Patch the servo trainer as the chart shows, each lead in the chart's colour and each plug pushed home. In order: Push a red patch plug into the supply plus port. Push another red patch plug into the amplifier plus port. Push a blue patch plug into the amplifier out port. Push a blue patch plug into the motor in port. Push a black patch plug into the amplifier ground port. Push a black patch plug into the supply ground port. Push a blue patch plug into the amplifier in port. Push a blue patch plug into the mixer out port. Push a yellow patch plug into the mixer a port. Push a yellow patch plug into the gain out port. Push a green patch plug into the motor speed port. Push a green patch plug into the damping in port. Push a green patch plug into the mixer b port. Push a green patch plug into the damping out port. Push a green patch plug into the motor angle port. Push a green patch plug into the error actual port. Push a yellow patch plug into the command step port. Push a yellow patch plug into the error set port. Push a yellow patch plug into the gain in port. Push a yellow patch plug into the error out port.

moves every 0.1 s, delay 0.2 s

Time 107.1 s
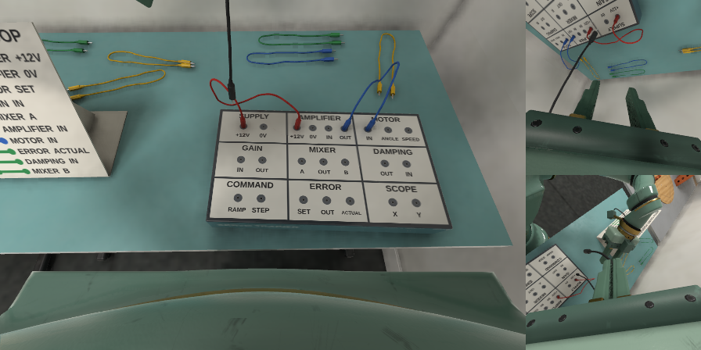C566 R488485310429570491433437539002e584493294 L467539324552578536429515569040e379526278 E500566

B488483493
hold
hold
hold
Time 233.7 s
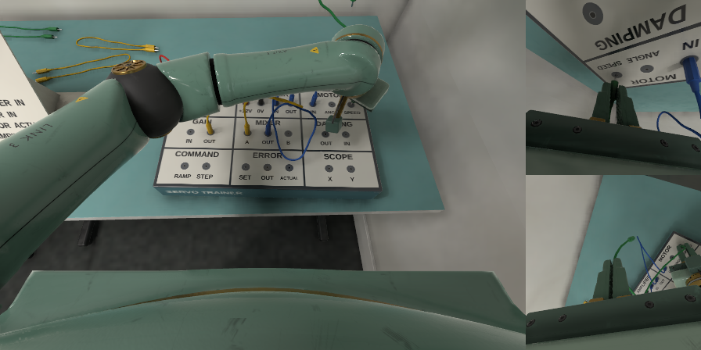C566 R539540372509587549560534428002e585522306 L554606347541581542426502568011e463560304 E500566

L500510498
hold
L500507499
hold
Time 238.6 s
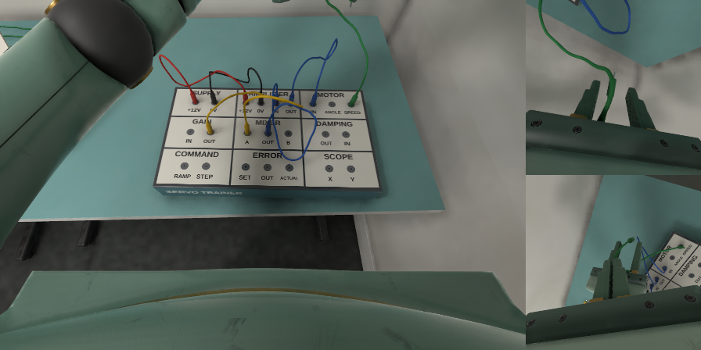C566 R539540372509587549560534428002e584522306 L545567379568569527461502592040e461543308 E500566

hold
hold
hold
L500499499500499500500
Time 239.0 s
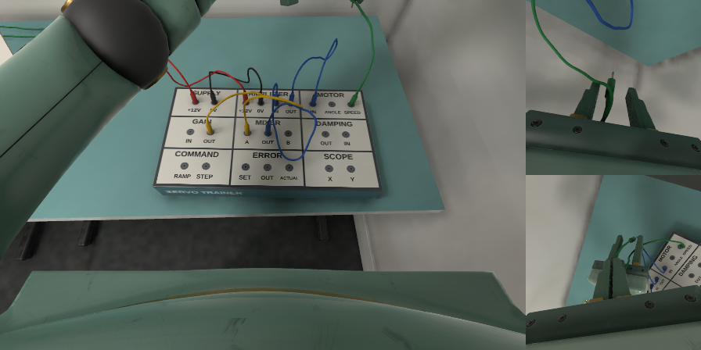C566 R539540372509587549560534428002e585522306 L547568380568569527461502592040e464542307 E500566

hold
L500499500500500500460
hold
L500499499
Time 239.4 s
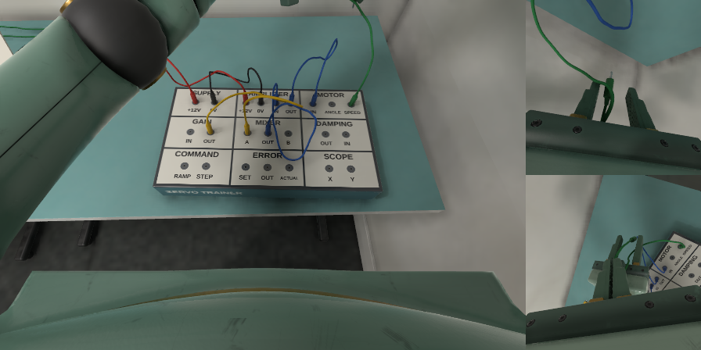C566 R539540372509587549560534428002e585522306 L547568380567569527461502592038e464542307 E500566

hold
hold
hold
hold
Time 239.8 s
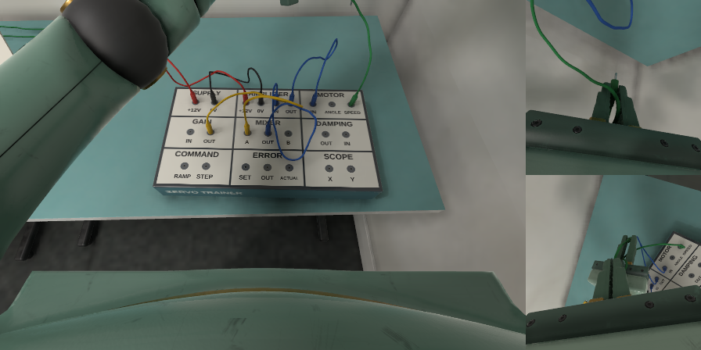C566 R539540372509587549560534428002e585522306 L547568380568569527461502592011e464542307 E500566

hold
R503503493499504498500 L501500491
R507507487498509497500 L502502481500501501500
R510510481498513496500 L501502473
R512511478497516495500 L501501468499502502500
R513513476495517494500 L502502465e480507503
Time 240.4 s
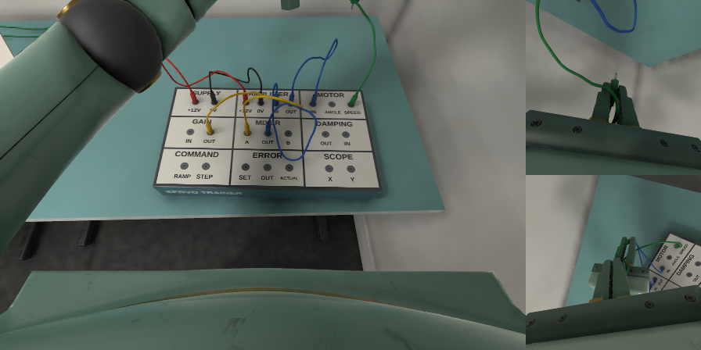C566 R541542368516587547555532423002e587520305 L547569375567569527461502592011e458546308 E500566

R513514475494517495500 L503502464499502502500
R512514474495517495500 L502502464499503502500
R512513474495518495500 L502503464498503502500
R511512475494518496500 L500504465498502502500
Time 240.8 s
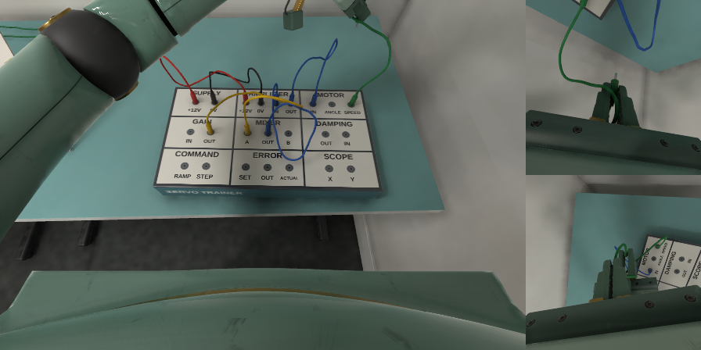C566 R546548358532588536537523410002e589514302 L548570361566571525463501593011e450549309 E500566

R511513475494518496500 L500503466499502502500
R509514474494518496500 L500504467499502502500
R508515473494518497500 L501505467499502502500
R508515473494518497500 L502506468499502502500
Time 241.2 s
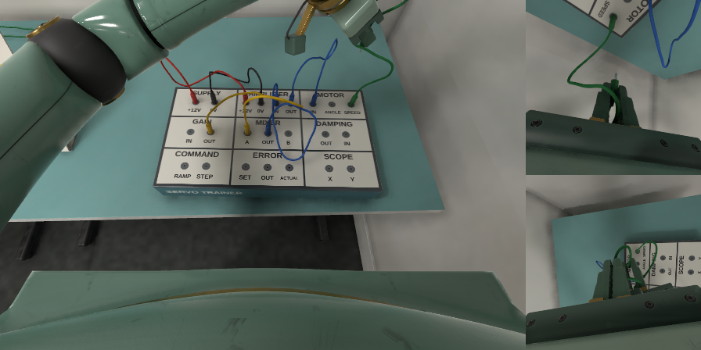C566 R550553348545587520514515402002e589506300 L548571347565573523466501594011e446551309 E500566

R508517473494517497500 L504507469499502502500
R508520475494517498500 L504512470498502502500
R508523478494518498500e500504502 L502517472499502502500
R507528485494518498500 L501523481
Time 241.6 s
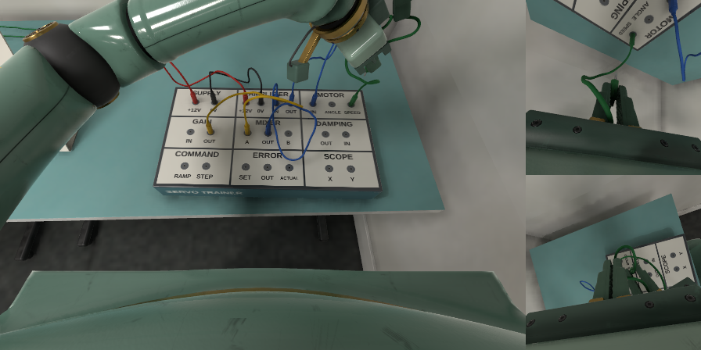C566 R553561337551586500489507401002e588502299 L549575334563575520468502595011e445553309 E500566

R506533492494517499500 L500528489499501501500
R506537500494517499500 L499530494500501501500
R506537504494518498500 L498530497501501501500
R504533503495516499500 L498529499
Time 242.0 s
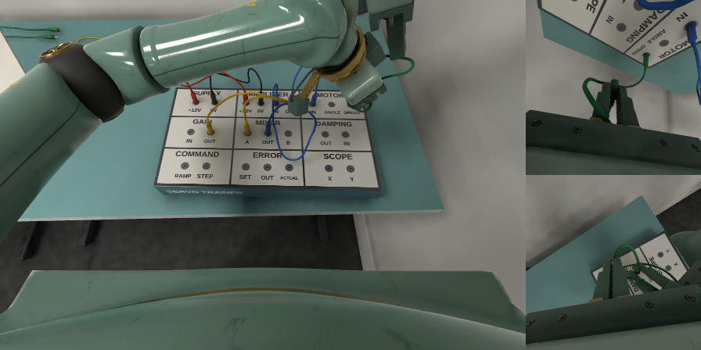C566 R555573332550584480464498407002e587509302 L549586327562577517470503595011e444560307 E500566

R503528501497514500500 L499526501
R503521500497511500500 L500520500
R501515500498508500500 L500514499
R499507500499504500500 L499507499
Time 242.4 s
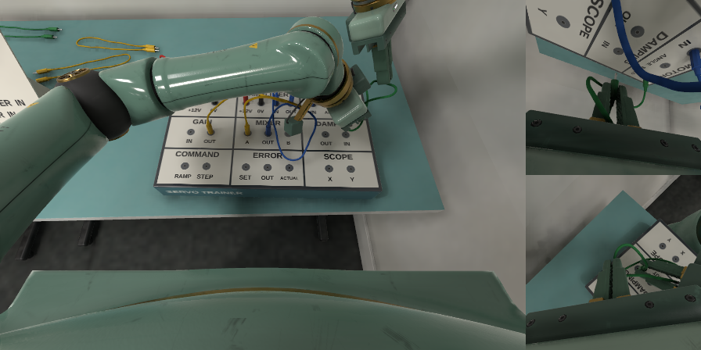C566 R557587333544581461442492419002e584517305 L549598327562577517471502596011e444566304 E500566

R500502500
hold
hold
hold
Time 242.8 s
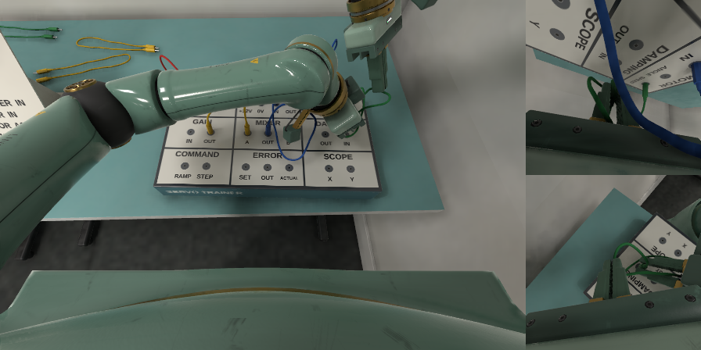C566 R557589333542581459439491421002e583518306 L549600326562577517470502595011e443568304 E500566

hold
L500498500
hold
hold
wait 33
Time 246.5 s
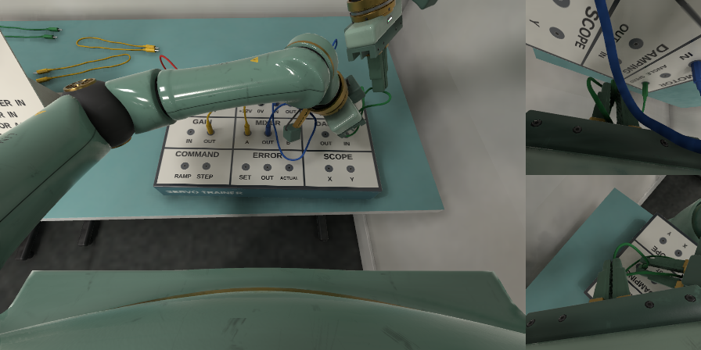C566 R557589333542581459440491421002e583518306 L549600327562577517470502595011e444567304 E500566

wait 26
L499499499500497500500
L499499499500494500500
hold
hold
hold
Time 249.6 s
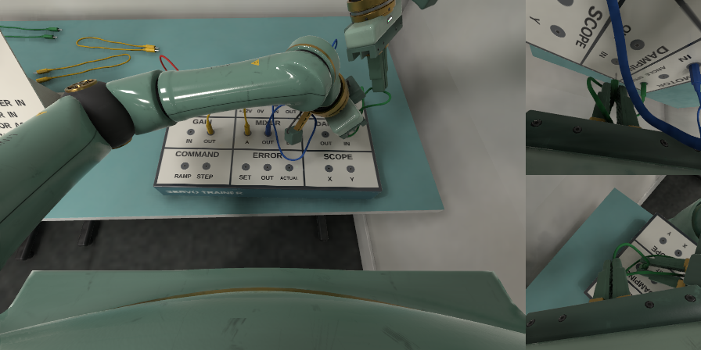C566 R557589333542581459440491421002e583518306 L549600327561577520465502594011e444568304 E500566

hold
L500502499
L500505498
L500509497
L500511497
L499510498
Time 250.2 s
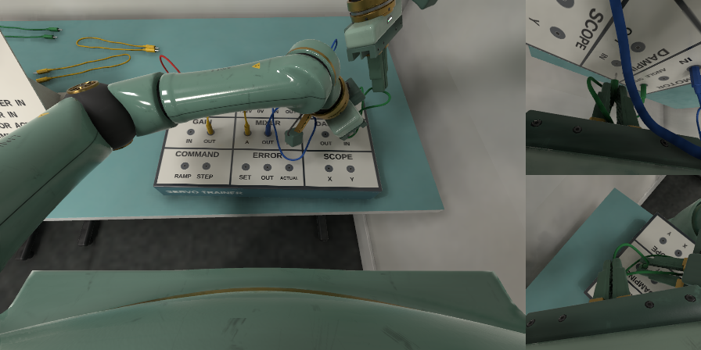C566 R557589333542581459440491421002e583518306 L549602326561577521465502594011e444569303 E500566

L499508499
L499507500
L500506499
L500505499
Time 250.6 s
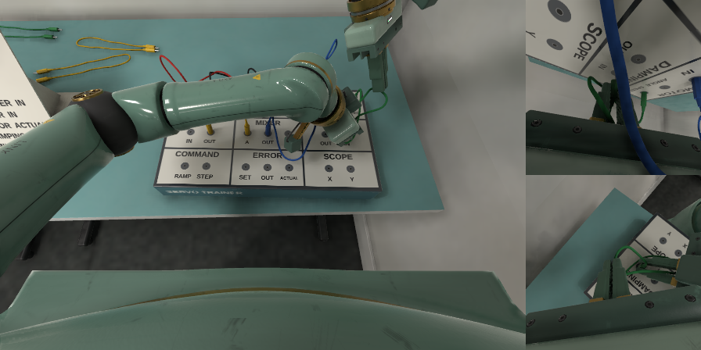C566 R557589333542581459440491421002e583518306 L549606326561577521465502594011e444571302 E500566

hold
hold
L500505499500498500500
L500508499500497500500
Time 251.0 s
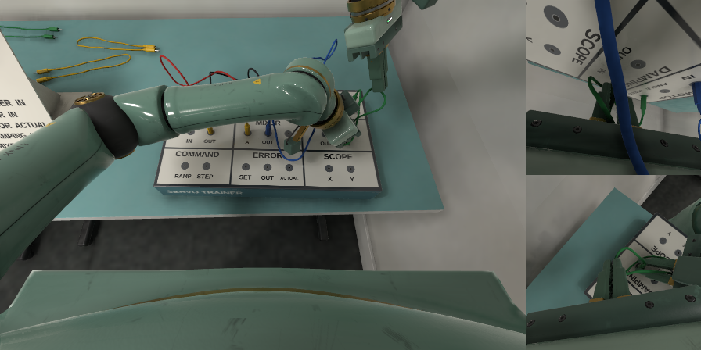C566 R557589333542581459440491421002e583519306 L549607326561577521465502594011e444572302 E500566

L500509499499497501500
L500510499499497501500
L500508499
L500507499
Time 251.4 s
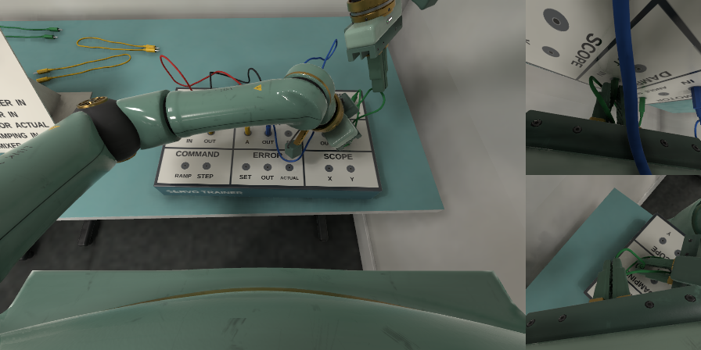C566 R557589334542581459440491421002e583519306 L549608326560576524461502592011e444573301 E500566

hold
hold
R500500500500500500520 L500505499499500501515
L500503499499500501510
hold
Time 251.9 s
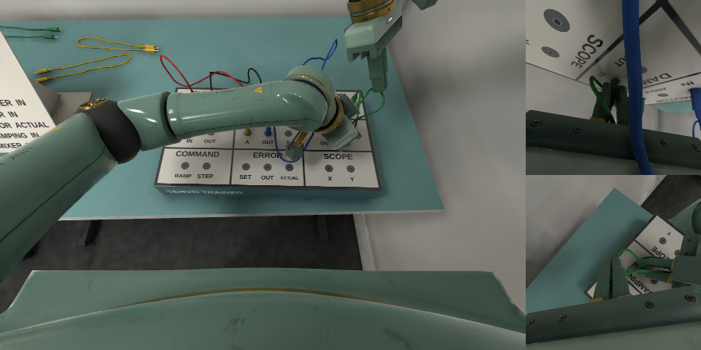C566 R557589334542581459440491421002e583519306 L549609326560576524461502592016e444574301 E500566

hold
hold
hold
hold
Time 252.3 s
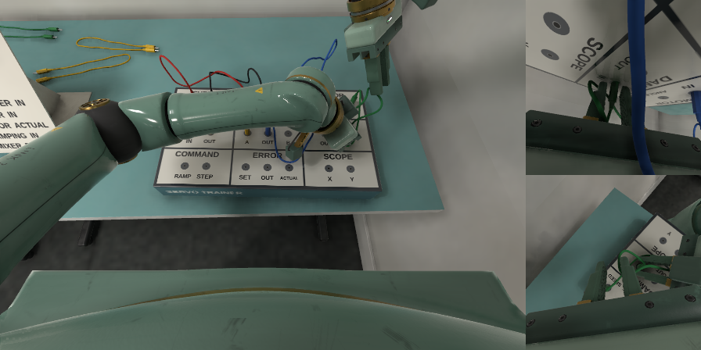C566 R557589333542581459440491421022e583518306 L549609326559577523461502592021e444573301 E500566

hold
L495491497
L490483495
L485476493
L483472491
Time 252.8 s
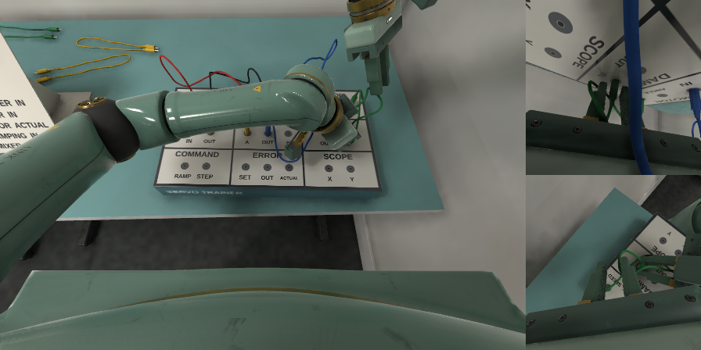C566 R557589333542581459440491421022e583518306 L547606325559577523461502592021e442572302 E500566

L481471491
L482472492
L486479493
L489485495
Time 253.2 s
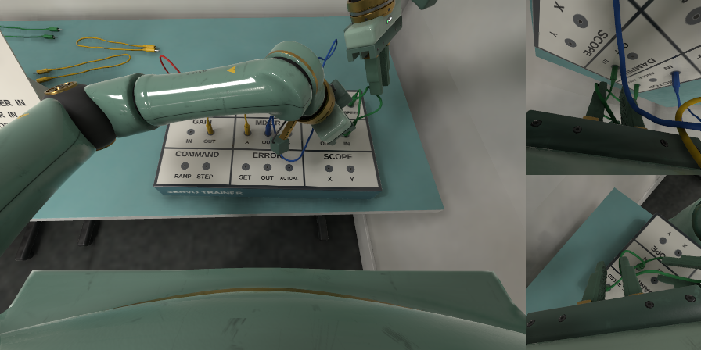C566 R557589333542581459440491421022e583518306 L538593321560577524460502592021e435567304 E500566

L494492497
hold
hold
R498492500504498499508 L496493497500500500513
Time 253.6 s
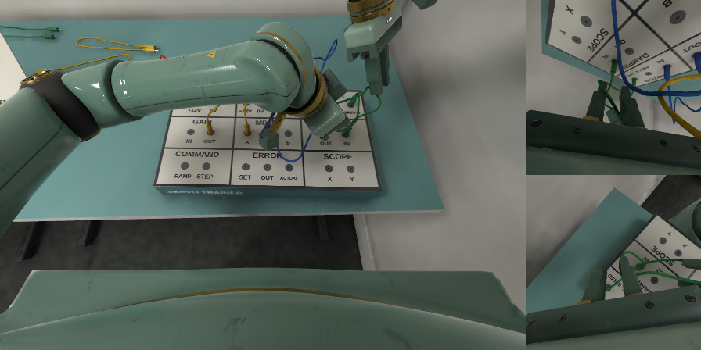C566 R557589333542581459440491421022e583518306 L536590320559577524461502592021e433565305 E500566

R494484501508495499500 L492486495
R490476502511493498500 L488481493
R488472504513493498500 L487479492
R489472504513493498500 L487479492
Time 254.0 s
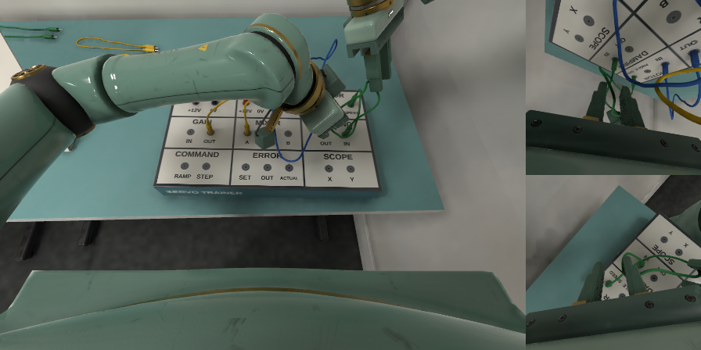C566 R555584334546583469444500417030e584514305 L534586319560577524461502592021e430562306 E500566

R491475503511494498500e501485495 L488480493
R492480502509495498500 L490484495
R494486502506496499500 L493488497
R496492501504498500500 L496493498
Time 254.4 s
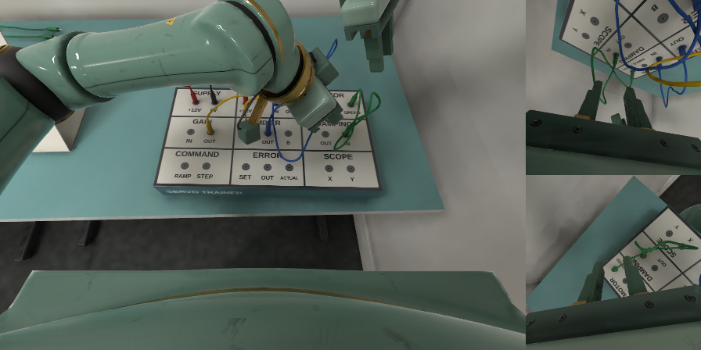C566 R551573336550586488452516414030e584506302 L528577316560577524461502592034e426556307 E500566

hold
hold
hold
hold
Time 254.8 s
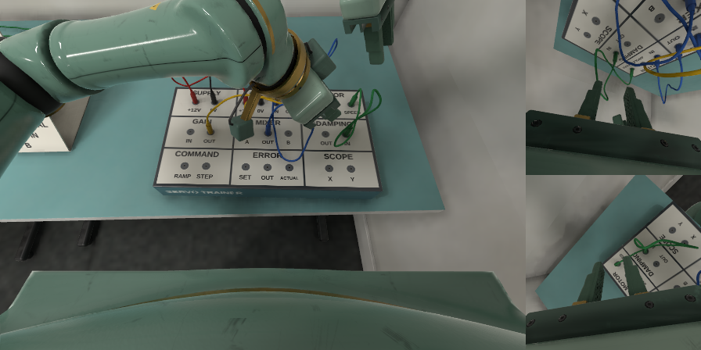C566 R550571336550586492454519413030e584505301 L527576316560577524460502592034e425554307 E500566

hold
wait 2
R500495500 L499488499
R499490500 L498476498
R499487500 L496468498500500501500
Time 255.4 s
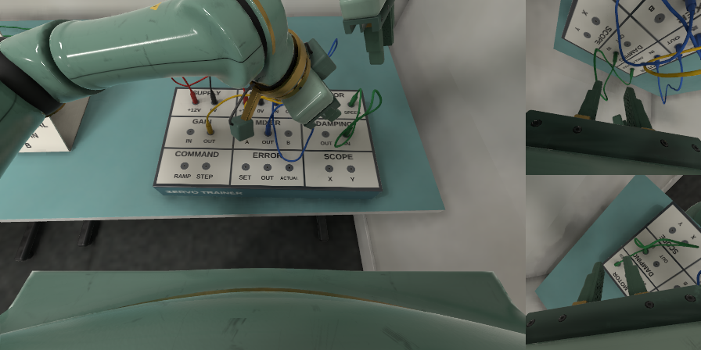C566 R550571336550586492454519413030e584504301 L527574315559577523461503592034e425553308 E500566

R499488500 L496467499
R500490500 L497471500
R500493500 L498478500
R500496500 L499488500
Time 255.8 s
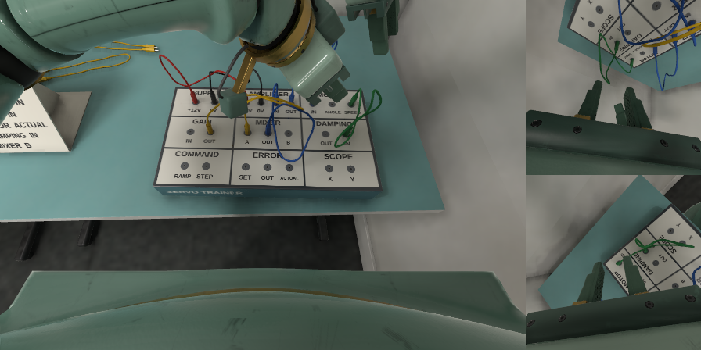C566 R549566337550586492454519413030e583501300 L526561315559577523460502592034e425542310 E500566

hold
hold
hold
L500499499 B500502499
B501508494
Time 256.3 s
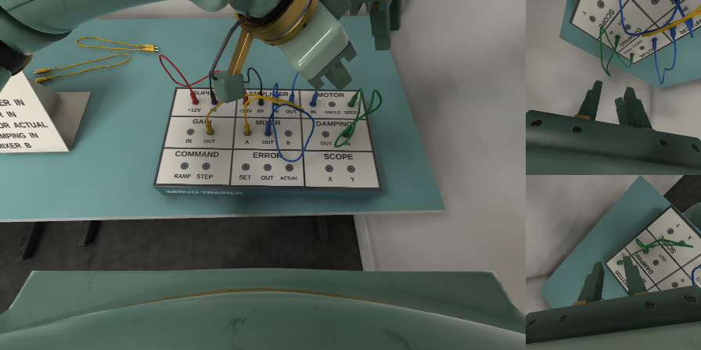C566 R549565337550586492454519413030e582501300 L526558315559577523461502592034e425540310 E500566

B502516488
L498500500 B502525481
B503534475
B504542469
